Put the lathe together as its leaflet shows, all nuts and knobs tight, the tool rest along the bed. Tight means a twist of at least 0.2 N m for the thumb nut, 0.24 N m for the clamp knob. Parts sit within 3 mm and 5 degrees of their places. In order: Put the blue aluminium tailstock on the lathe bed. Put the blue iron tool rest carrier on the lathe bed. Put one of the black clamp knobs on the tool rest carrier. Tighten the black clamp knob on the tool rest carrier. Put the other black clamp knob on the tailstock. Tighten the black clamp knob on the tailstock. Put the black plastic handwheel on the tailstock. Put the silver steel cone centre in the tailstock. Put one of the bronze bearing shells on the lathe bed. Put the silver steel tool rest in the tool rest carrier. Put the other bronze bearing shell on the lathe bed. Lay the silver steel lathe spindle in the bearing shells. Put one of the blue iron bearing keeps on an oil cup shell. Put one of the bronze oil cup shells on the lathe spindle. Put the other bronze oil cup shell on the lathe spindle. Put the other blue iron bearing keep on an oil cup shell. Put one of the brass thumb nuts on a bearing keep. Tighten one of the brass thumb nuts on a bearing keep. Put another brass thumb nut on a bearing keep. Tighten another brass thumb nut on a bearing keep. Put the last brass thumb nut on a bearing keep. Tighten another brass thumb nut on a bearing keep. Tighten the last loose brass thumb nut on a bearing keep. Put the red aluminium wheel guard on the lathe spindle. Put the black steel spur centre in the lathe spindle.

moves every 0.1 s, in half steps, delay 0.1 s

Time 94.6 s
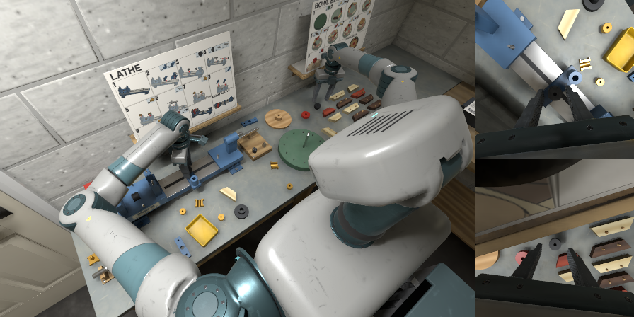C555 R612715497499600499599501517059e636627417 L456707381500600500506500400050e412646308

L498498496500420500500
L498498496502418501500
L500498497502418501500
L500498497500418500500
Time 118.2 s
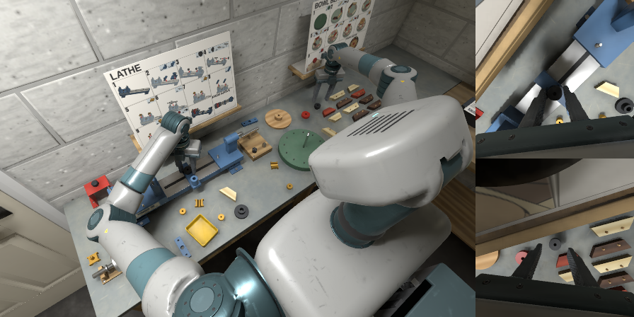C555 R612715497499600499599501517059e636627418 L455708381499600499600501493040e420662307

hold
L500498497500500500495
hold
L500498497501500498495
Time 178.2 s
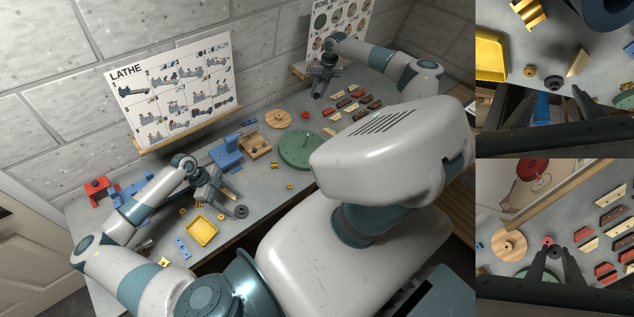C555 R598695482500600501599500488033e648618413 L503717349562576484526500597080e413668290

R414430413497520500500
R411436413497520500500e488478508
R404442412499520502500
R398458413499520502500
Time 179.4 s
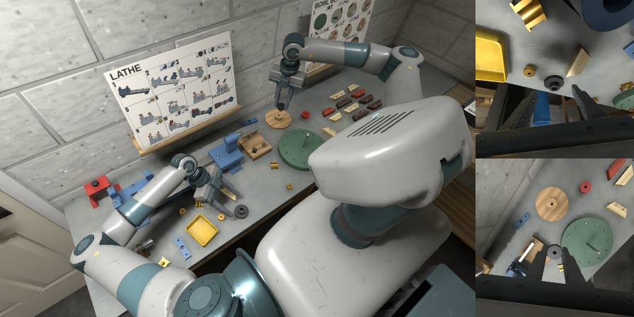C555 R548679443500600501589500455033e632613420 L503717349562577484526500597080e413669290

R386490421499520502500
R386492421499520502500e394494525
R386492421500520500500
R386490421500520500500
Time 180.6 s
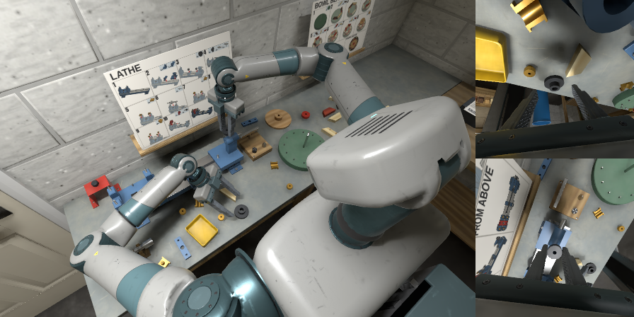C555 R492679407501600500577500436033e577613425 L503717349562576484526500597080e413669290

R458590469500472503500
R483606486499466502500
R495602496499468502500
R498582499502474501500
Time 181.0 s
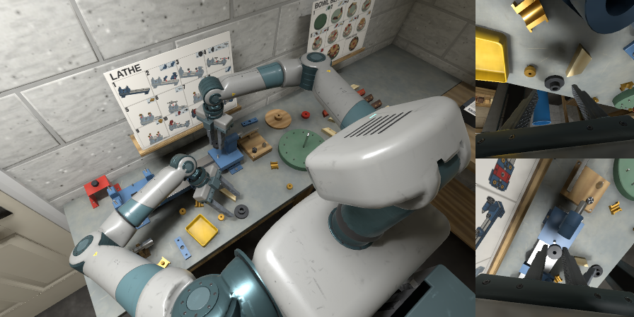C555 R484693401500600500585500448033e566620423 L503717349562576484526500597080e413668290

R498558499502482501500
R497532497502488501500
hold
hold
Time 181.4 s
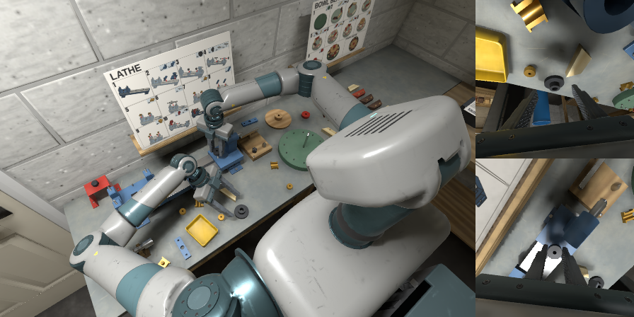C555 R484703401500600501590500457033e566626422 L503717349562576484526500597080e413668290

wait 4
R504498498
hold
hold
R503498500
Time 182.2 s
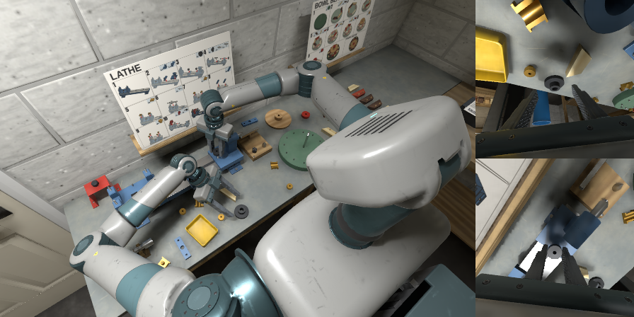C555 R484703401500600501591500458033e566627422 L503717349562576484526500597080e413668290

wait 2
R501498498
R503500497
R501502496498500499500
R501504496
R501504496
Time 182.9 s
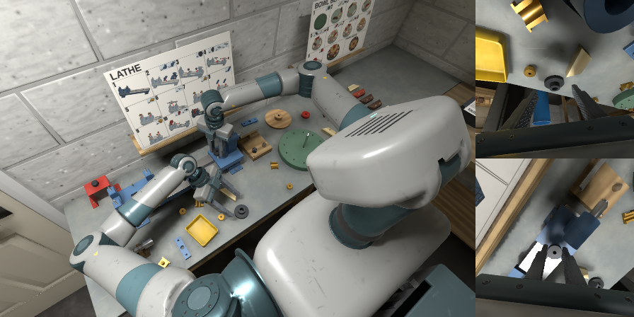C555 R484704402500600500591500458033e566627422 L503717349562576484526500597080e413668290

R501504498
R501504498
R501506498
R501508498500500500500
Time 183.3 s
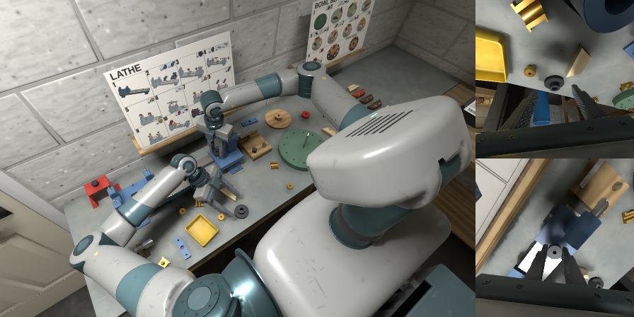C555 R484704401501600500591499458033e566627422 L503717349562576484526500597080e413668290

R501496498
hold
R500490497
hold
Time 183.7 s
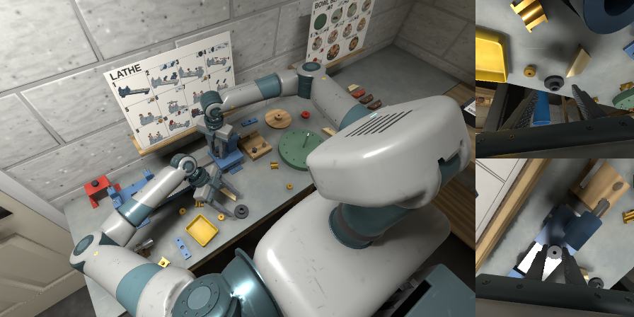C555 R484705401501600500591499458033e566627422 L503717349562576484526500597080e413668290

hold
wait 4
R503500497
R503500497500500503500
R503502497
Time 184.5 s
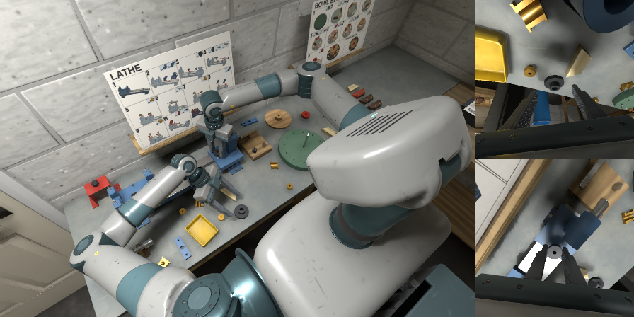C555 R484704401501600500591499458033e565627422 L503717349562576484526500597080e413668290

hold
R500502497
R500504497
R500504497
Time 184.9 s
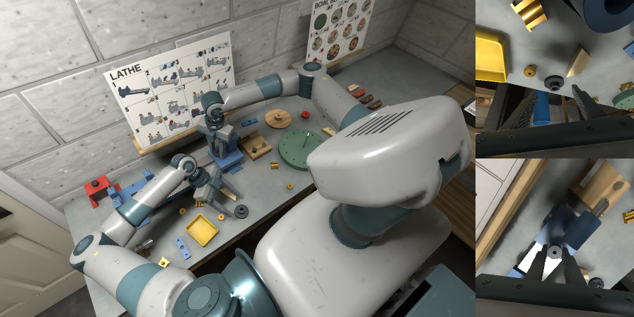C555 R484705401500600500591500458033e566628422 L503717349562576484526500597080e413668290

R500506497
hold
R500504497
R500504497
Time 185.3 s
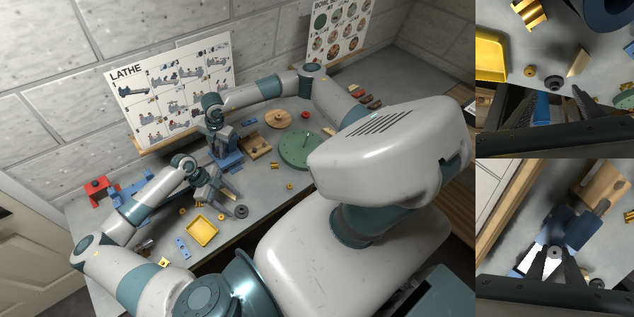C555 R484706401500600500591500458033e566628422 L503717349562576484526500597080e413668290

R500504497
R500504497
R500504497
R501504496
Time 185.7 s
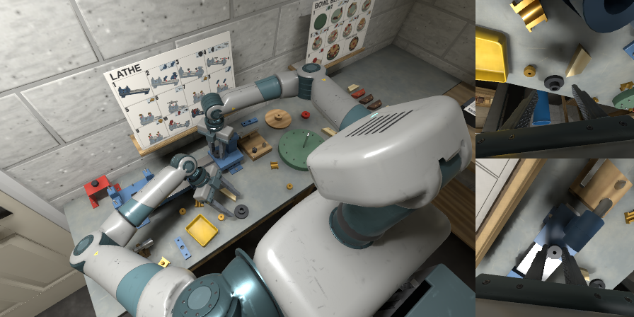C555 R484707401500600500591500458033e566629422 L503717349562576484526500597080e413668290

hold
R501498498500500500500
R500498497
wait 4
R500498497500500500505
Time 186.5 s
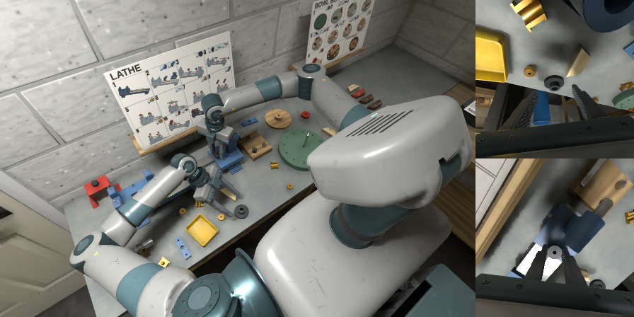C555 R484707401500600500591500458033e566629421 L503717349562576484526500597080e413668290

hold
hold
R500500497500522500500
R500500497500552500500
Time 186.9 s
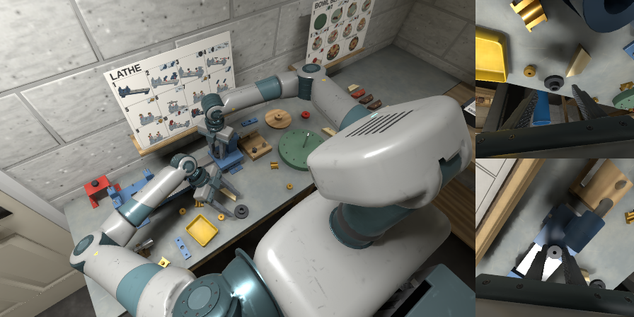C555 R484707401500600500590500457033e566629421 L503717349562576484526500597080e413668290

R500500497500580500500
R500500497500592500500
R500500497500598500500
R500500497499598502500
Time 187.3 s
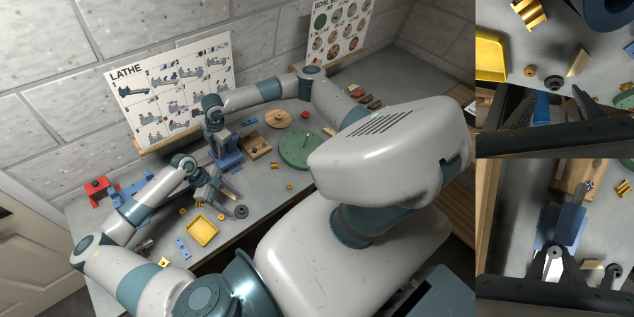C555 R484707401500600500565500424033e566631421 L503717349562576484526500597080e413668290

R500498497499600502500
R500498497500600500500
R500498497500600500500
R500498497500598500500
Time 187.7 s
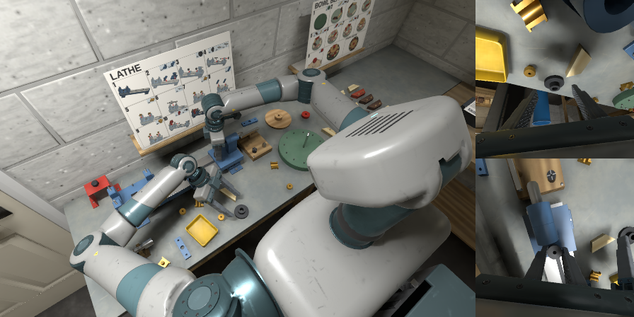C555 R484707401500600500515500401033e567633421 L503717349562576484526500597080e413668290

R498498499502576501500
R498498499502546501500
hold
hold
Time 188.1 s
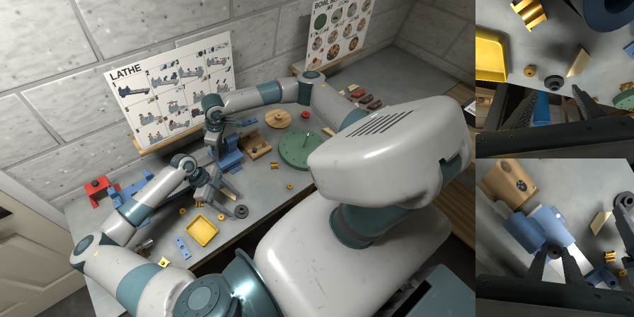C555 R484707401500600500476500403033e567635420 L503717349562576484526500597080e413668290

hold
hold
R498498499500500500514
R498498499500500500507
hold
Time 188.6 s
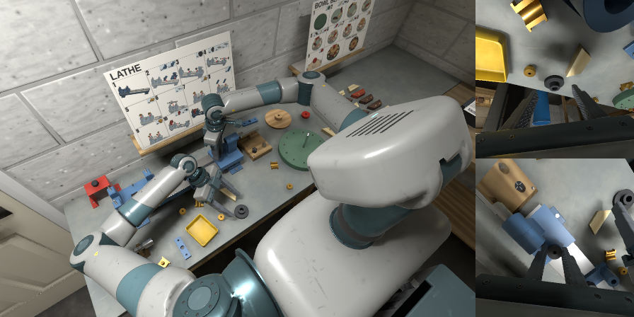C555 R484707401500600500474500403041e567635420 L503717349562576484526500597080e413668290

hold
R504498498502490501500
R504498498502454501500
R501498498500418500500
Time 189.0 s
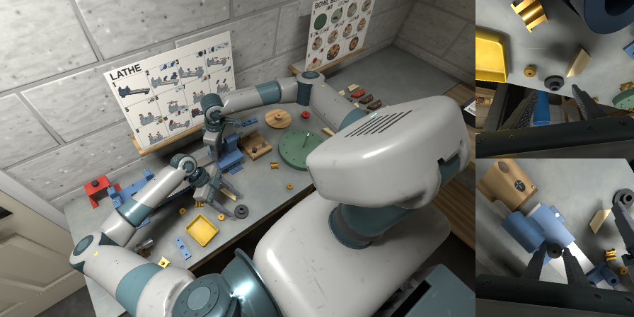C555 R484708401500600500475500403040e566635420 L503717349562576484526500597080e413668290

R501498498500390500500
R501498498500382500500
R503498500500378500500
R503498500500378500500
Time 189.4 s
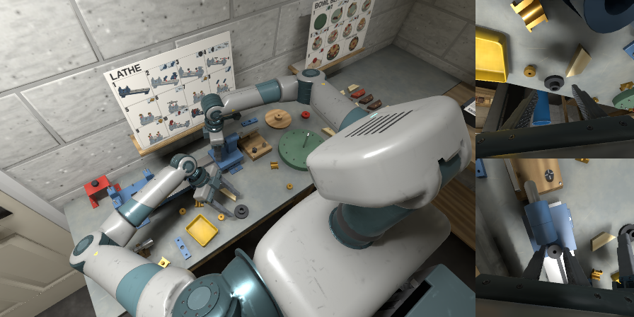C555 R484708401500600500527500404040e566633421 L503717349562576484526500597080e413668290

R503498500500378500500
R501498498500378500500
R500498497500378500500
R501498496500388500500
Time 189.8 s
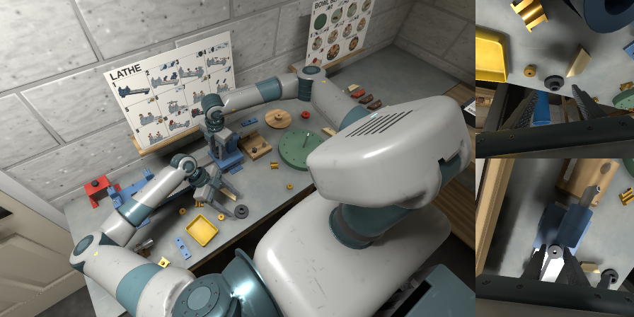C555 R484707401500600500583500444040e566631421 L503717349562576484526500597080e413668290

R501498498500424500500
hold
hold
R501498498
